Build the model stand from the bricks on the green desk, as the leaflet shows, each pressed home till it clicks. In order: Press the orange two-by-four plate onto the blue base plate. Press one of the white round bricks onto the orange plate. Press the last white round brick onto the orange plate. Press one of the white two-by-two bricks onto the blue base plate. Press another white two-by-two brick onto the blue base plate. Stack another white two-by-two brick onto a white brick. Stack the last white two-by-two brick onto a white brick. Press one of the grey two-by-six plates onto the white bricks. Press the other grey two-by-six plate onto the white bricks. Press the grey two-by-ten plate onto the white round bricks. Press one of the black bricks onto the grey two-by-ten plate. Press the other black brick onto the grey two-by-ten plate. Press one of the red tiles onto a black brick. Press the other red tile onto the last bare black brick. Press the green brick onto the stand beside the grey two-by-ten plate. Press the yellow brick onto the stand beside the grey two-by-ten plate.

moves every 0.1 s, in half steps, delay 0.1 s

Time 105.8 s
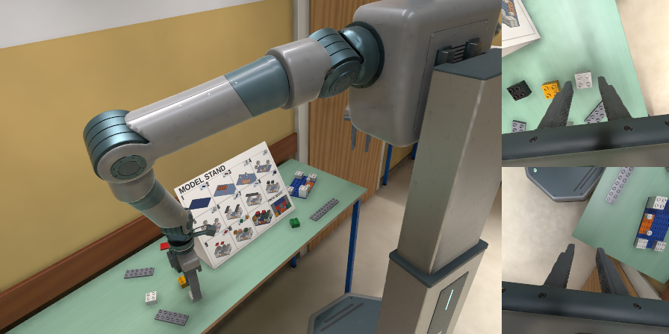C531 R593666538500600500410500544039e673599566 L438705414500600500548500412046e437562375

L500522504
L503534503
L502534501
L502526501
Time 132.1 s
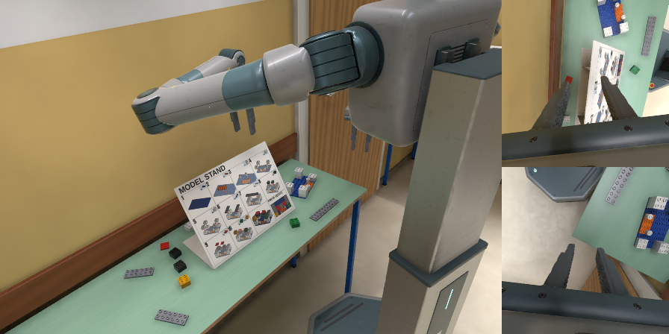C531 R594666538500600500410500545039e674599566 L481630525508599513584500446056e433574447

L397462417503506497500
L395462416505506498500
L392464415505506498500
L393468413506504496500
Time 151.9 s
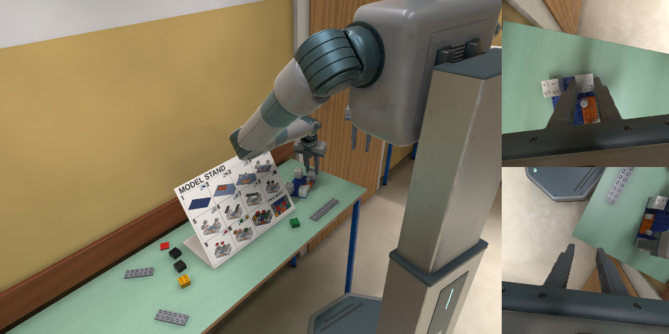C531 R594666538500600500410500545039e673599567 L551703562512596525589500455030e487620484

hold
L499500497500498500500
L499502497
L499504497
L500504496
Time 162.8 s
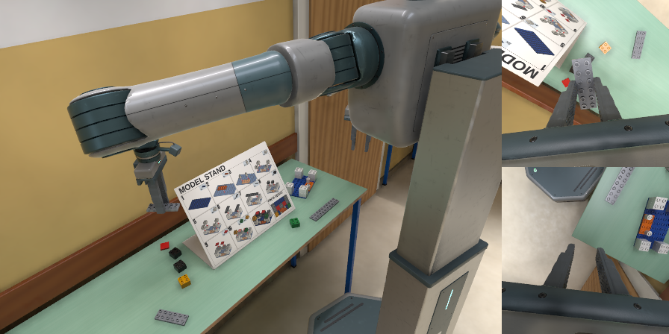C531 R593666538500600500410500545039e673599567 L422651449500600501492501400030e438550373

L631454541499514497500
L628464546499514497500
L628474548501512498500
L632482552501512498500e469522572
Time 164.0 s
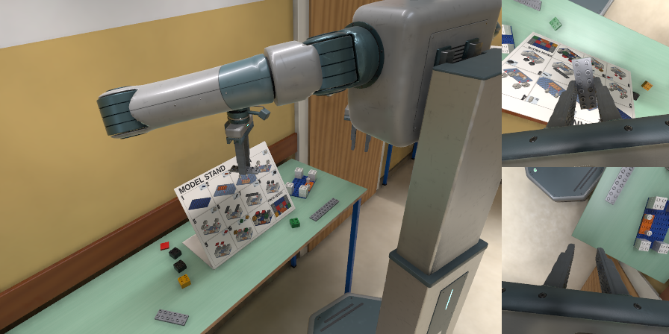C531 R593666538500600500410500545039e673599567 L484643481500600500471500404030e428562415

L601524595502512501500e529544672
L601526597502512501500
L597528600503512499500
L594530603501510498500
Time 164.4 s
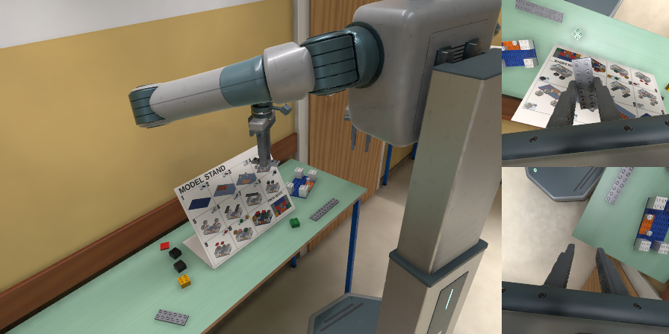C531 R594666538500600500410500544039e673599567 L501648498500600500463500407030e432570446

L586538604501508498500
L580544603503508499500
L576550603503508499500
L573556604
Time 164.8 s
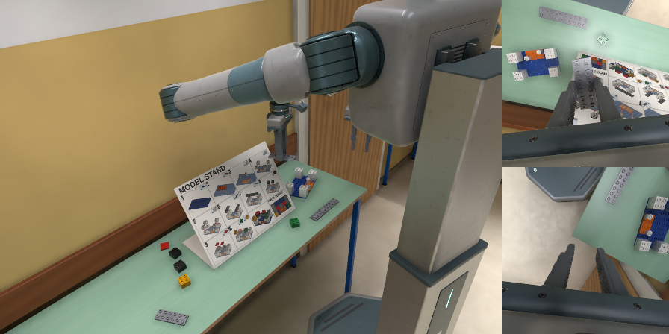C531 R594666538500600500410500544039e673599567 L516655516500600499458499409030e443578469

L568564602502504501500
L560572594
L544592571
L526614543503502499500
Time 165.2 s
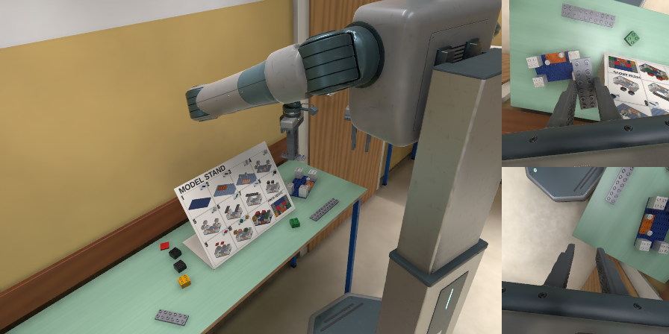C531 R594666538500600500410500545039e673599566 L528666533500600499456499410030e457585485

L509630518
L503634499
L499624493
L497608492
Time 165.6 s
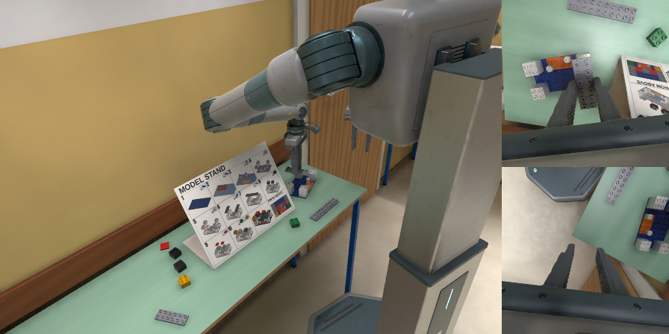C531 R594666538500600500410500545039e673599566 L531688537500600499456499410030e466596487

L495574496
L496542498
L498516499
L499506497
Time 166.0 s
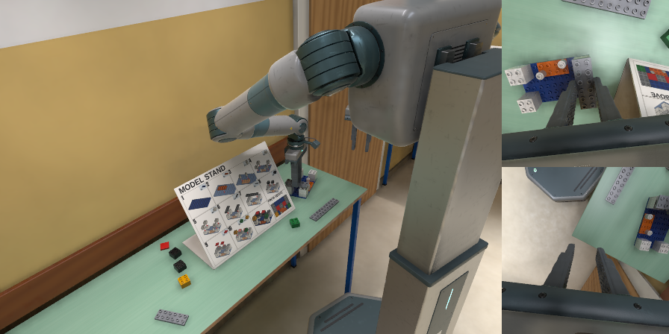C531 R594666538500600500410500545039e673599566 L531701537500600500456500410030e470604485

L499502497
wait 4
L499498497
L497498497
L495498496
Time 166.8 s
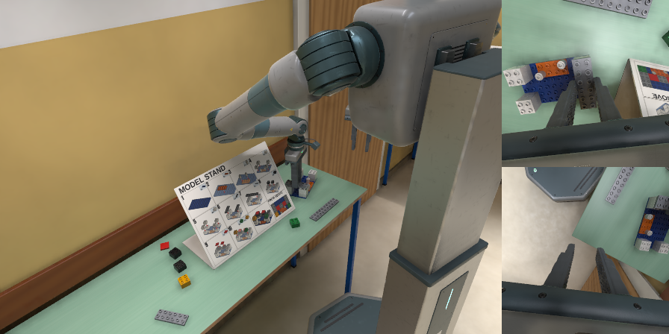C531 R594666538500600500410500545039e673599566 L531702537500600500456500410030e470605485

hold
hold
hold
L500500500
L498500504
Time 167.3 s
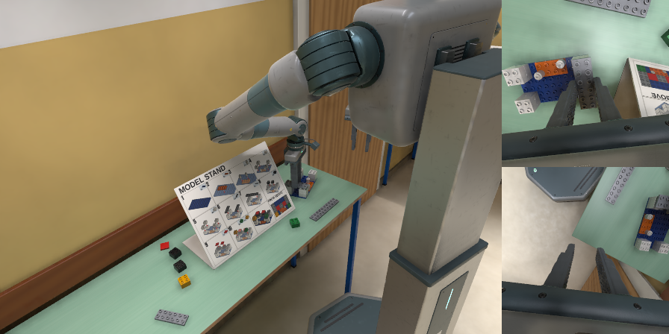C531 R594666538500600500410500545039e673599566 L530702537500600500456500410030e470604485

hold
L499500502
L501502498
L501502498
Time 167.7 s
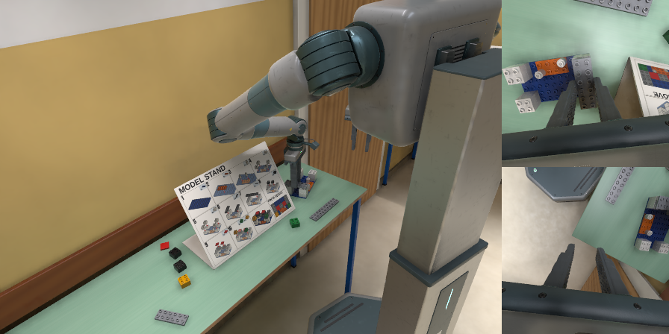C531 R594666538500600500410500545039e673599566 L530702538500600500456500410030e470604485

L499504497
L499504497
L499510497
L500514496
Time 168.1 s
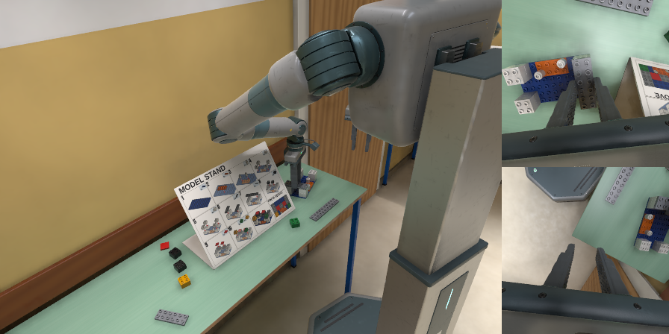C531 R594666538500600500410500545039e673599566 L530703538500600500456500410030e470605485

L500520496
L500526496
L500526496
L500520496
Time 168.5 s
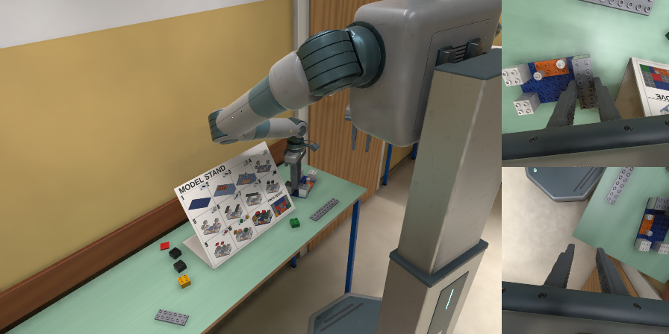C531 R594666538500600500410500544039e673599566 L530703538500600500456500410030e471605485

L500512496
L500504496
hold
L501502494
hold
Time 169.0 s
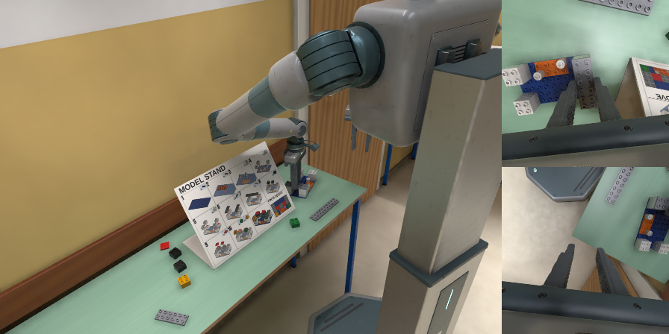C531 R594666538500600500410500545039e673599566 L530703538500600500456500410030e471605485

hold
hold
L499498497
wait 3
L499498497500500500515
L499498497500500500508
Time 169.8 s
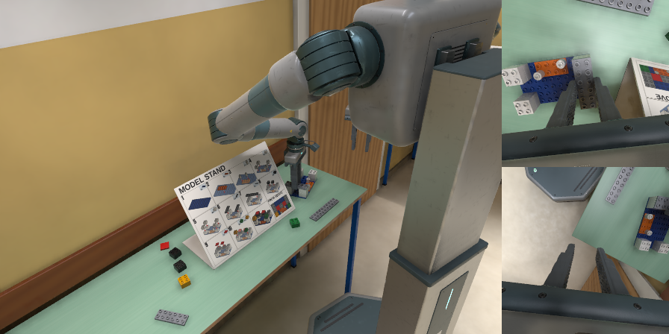C531 R594666538500600500410500545039e673599567 L530703537500600500456500410030e471605485

L501496498
L499474497
L500444496
L491414485
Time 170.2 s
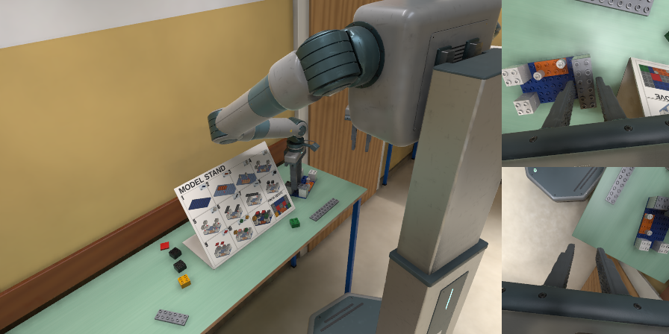C531 R594666538500600500410500545039e673599566 L530703537500600500455500410038e470605485

L482398467500498500507
L468408437
L453430406
L443456385
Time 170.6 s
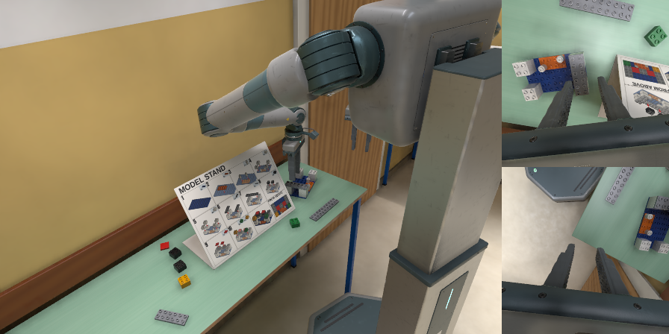C531 R594666538500600500410500544039e673599566 L528687533500600501456501410045e462597483

L437472378498498499500
L434482377498496499500
L432488376
L430494375497496501500
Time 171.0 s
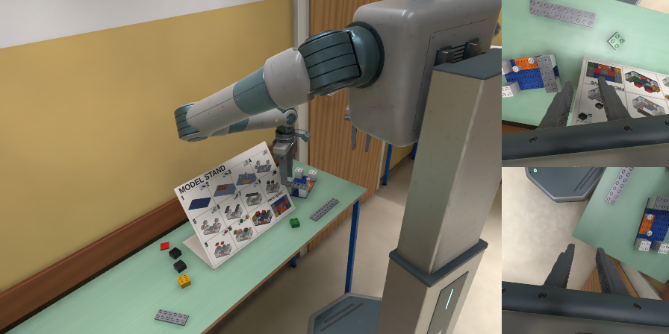C531 R594666538500600500410500545039e674599566 L517681514500600501457501410045e449593467

L426498373499496502500
L428500374500494500500
L430502375500494500500
L431506378498494499500
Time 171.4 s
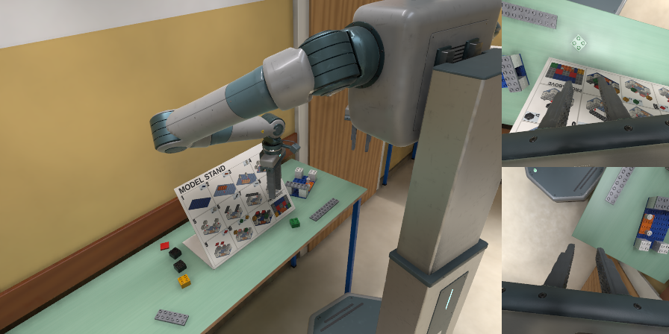C531 R594666538500600500410500545039e674599566 L504680492500600501459501409045e438589445

L427508381497494501500e469452367
L421510380499494502500e478446362
L418512381500494500500e486440359
L416512382500494500500e495436359
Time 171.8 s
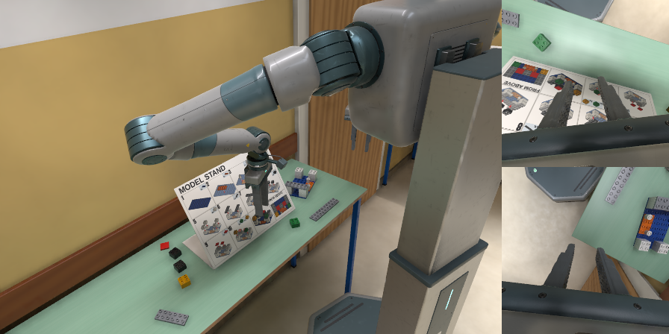C531 R594666538500600500410500545039e674599566 L492681472500600500463500407045e432582420

L416510386
L416510391500494500500
L414510394
L411510397499494502500
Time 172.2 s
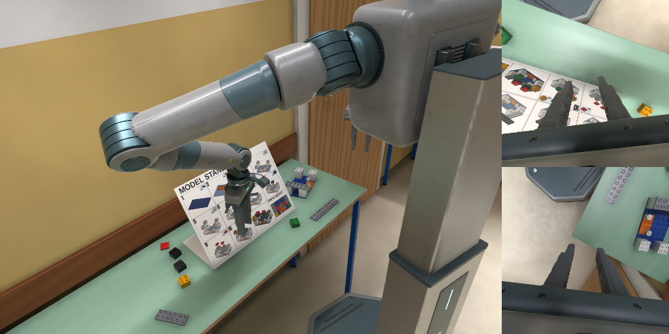C531 R593666538500600500410500545039e673599567 L477684452501600501466501406045e432570396

L406510397499494502500
L405514396499494502500
L405518395500494500500
L405524396500494500500
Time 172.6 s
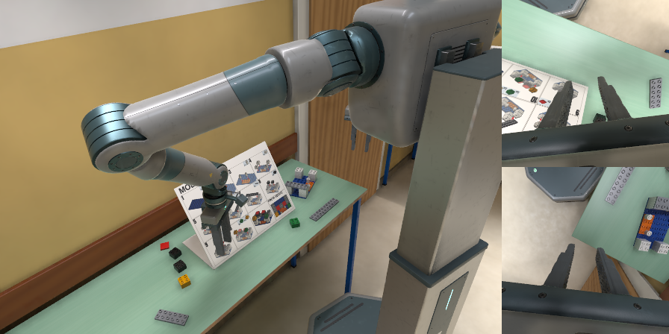C531 R593666538500600500410500545039e673599566 L462686436500600500469500405045e436559378

L399528400
L398534402499496502500
L399536403499496502500
L403540405
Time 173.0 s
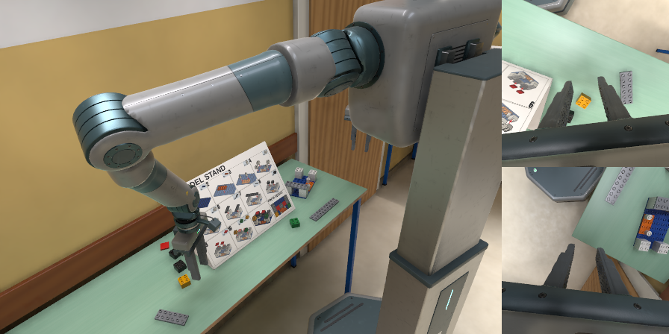C531 R593666538500600500410500545039e673599566 L443691417501600500472501404045e439553370

L405546410
L423552427
L446556446
L470542471
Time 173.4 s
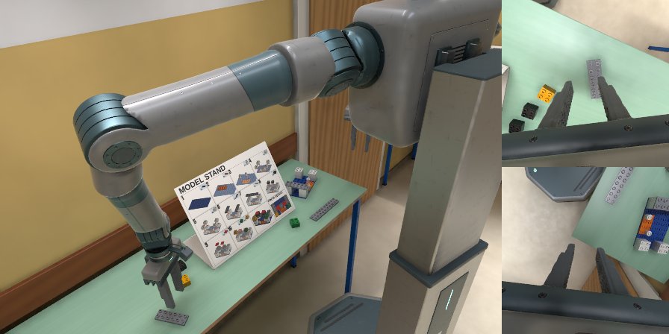C531 R593666538500600500410500545039e673599567 L426699401501600500473500404045e439554370

L487524485
hold
hold
L503496499500498500500
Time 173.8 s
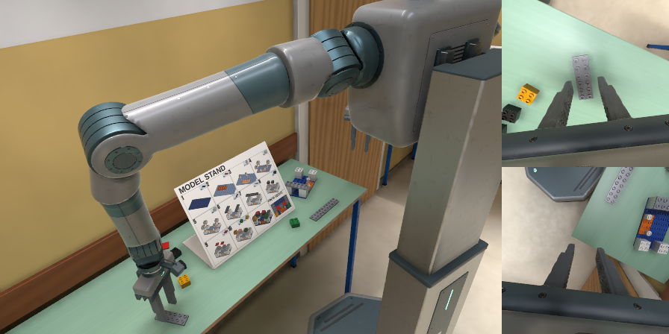C531 R593666538500600500410500545039e674599567 L422705397500600500473500404045e438558373

hold
hold
hold
hold
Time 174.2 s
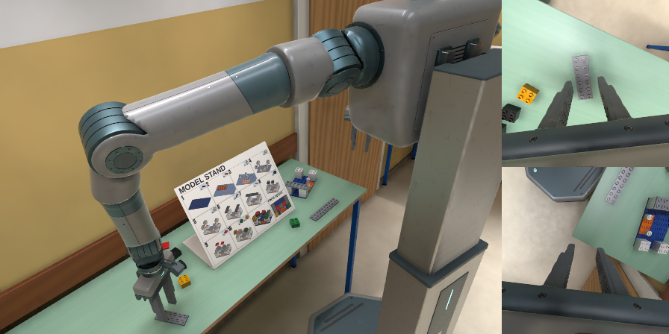C531 R593666538500600500410500545039e673599566 L422705397501600500474500404045e438558373

hold
L504498500
L508498502
hold
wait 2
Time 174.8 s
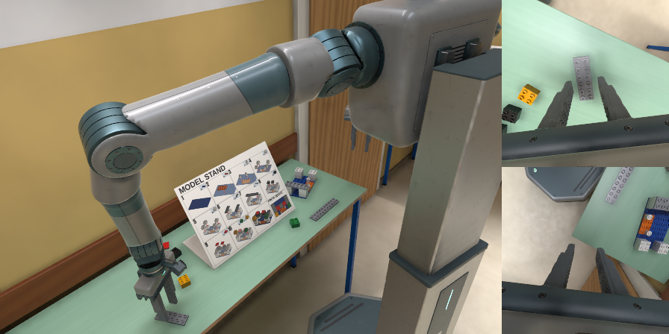C531 R593666538500600500410500545039e673599566 L423705398501600500474500403045e438558373

L502500501
L501512503
L500528504500502500500
L503540503
L501544503e491536533
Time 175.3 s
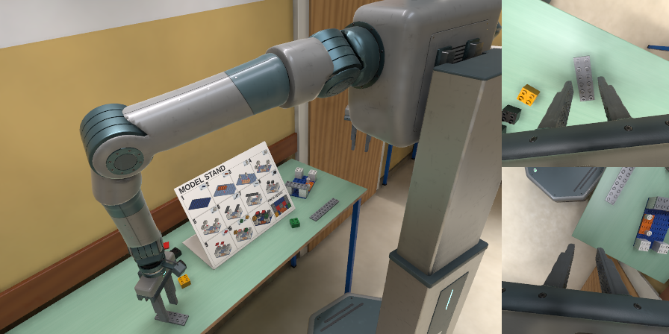C531 R593666538500600500410500545039e673599566 L423707398501600500474500404045e438559374

L503534503e489528533
L501520503e494518523
L502508501
hold
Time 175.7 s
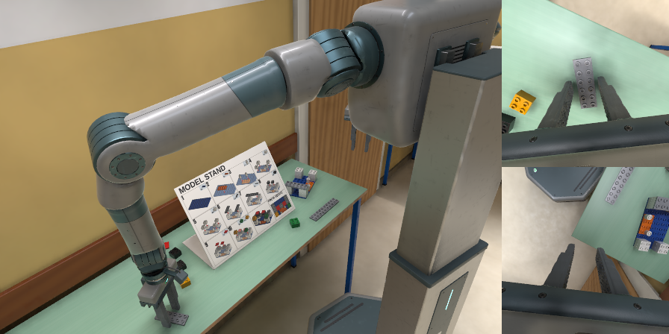C531 R593666538500600500410500544039e673599566 L423714399501600500473501404045e436565379

hold
L503498499499500502460
L503498499500500500460
L503498499500500500469
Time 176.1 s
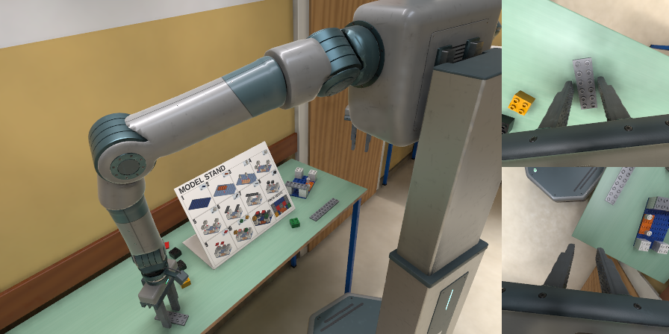C531 R593666538500600500410500545039e674598566 L423714399501600500473500404031e436565380

hold
hold
hold
L513472506
L527448517
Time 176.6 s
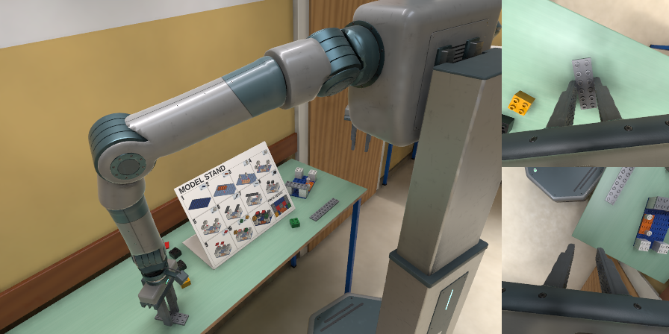C531 R593666538500600500410500545039e674598566 L423714399501600500473500404030e436565380

L554426536
L580424557
L596432569500502500500
L602444574
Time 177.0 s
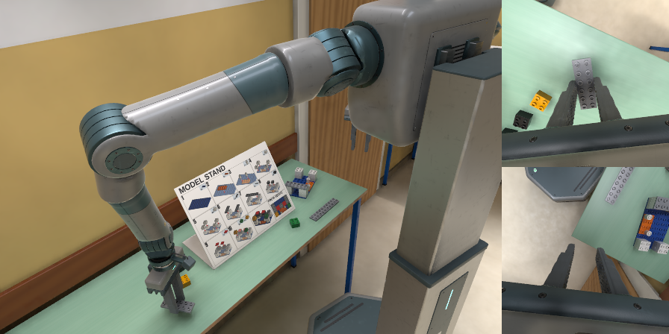C531 R593666538500600500410500544039e674598566 L430705404500600500473500404030e438558374

L607452574
L611456575503502499500
L611456574503504499500
L611456575
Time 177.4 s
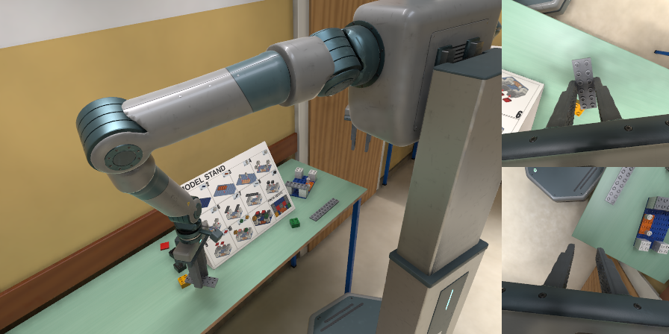C531 R593666538500600500410500545039e673598566 L448695416500600500472500404030e438556373

L604460579500504500500
L602464585500504500500
L603466592500504500500e476554575
L604464594500504500500
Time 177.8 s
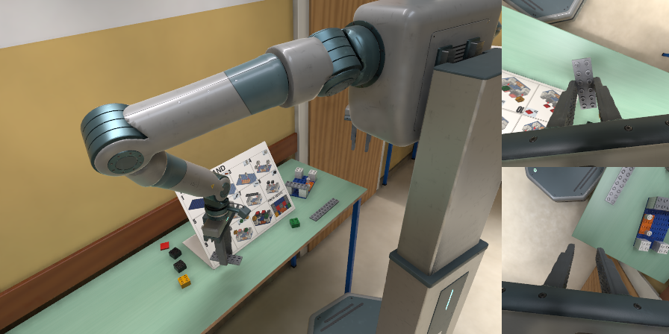C531 R594666538500600500410500545039e673598566 L466689430500600501470500405030e436561378

L602464598500506500500
L601468597
L598474598500504500500
L594478601500504500500
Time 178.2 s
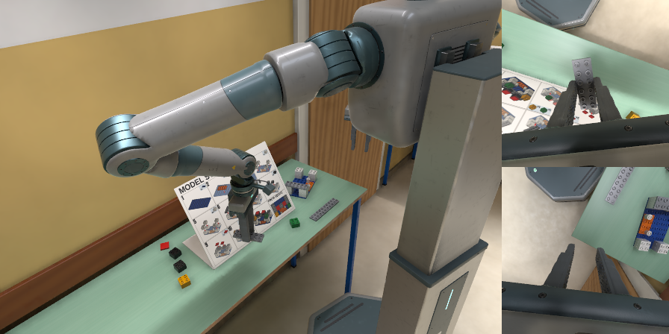C531 R593666538500600500410500544039e673599567 L483683447500600500467500406030e432572395

L587478602500504500500e505568646
L583480602500504500500
L581482606500504500500
L584488609500504500500
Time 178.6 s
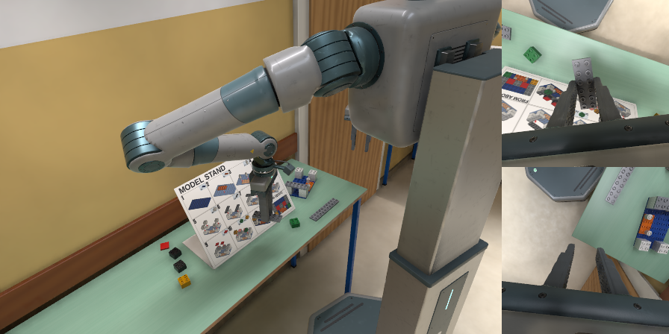C531 R593666538500600500410500545039e673599567 L499679465500600500465500406030e433585419

L580490612501506498500
L573488618e547528647
L564486620501504498500e545514636
L558486622502504501500
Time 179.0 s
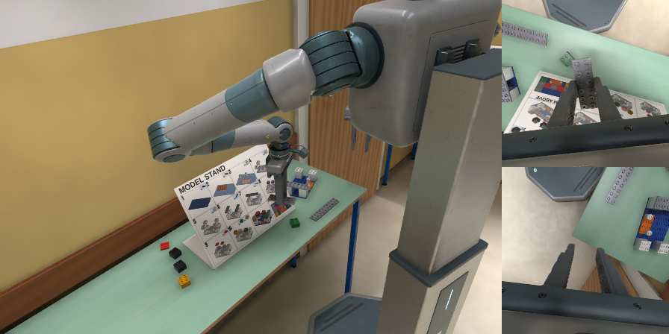C531 R594666538500600500410500544039e673599567 L512677484500600500462500407030e440593444

L556488623502504501500
L556492627502504501500
L558498628501504498500
L557504630501504498500
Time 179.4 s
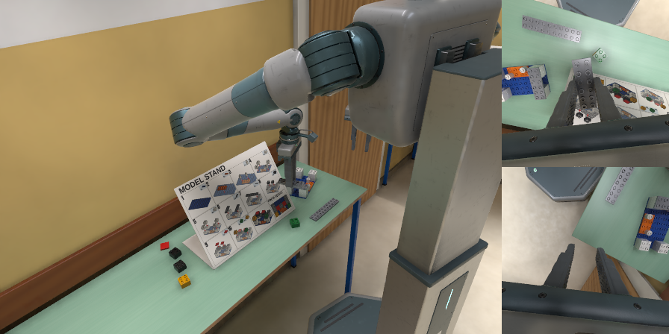C531 R594666538500600500410500544039e673599567 L522676506500600500460500408030e449595466

L555508629503504499500
L550512629502504501500
L549516628502504501500
L545520627
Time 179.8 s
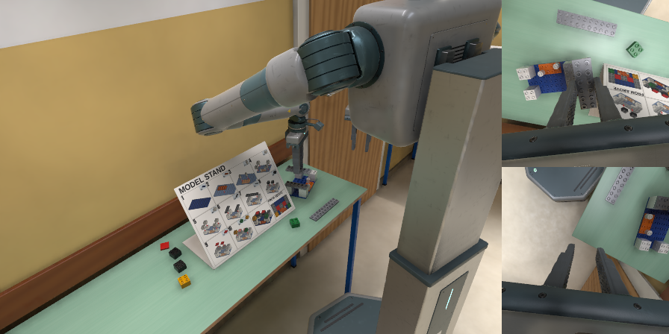C531 R594666538500600500410500545039e673599567 L532677529500600499458500409030e462596484

L544530624503504499500
L539540620
L537556612
L530570598
